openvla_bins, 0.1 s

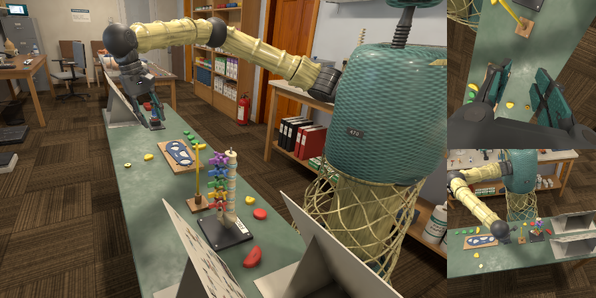R -227 -100 804, 22 83 51, -82 44 -36, 43. Base. Camera 1316, 3 -90 -44

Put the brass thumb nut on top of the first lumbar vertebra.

118 131 140 131 149 146 97 128 128 128
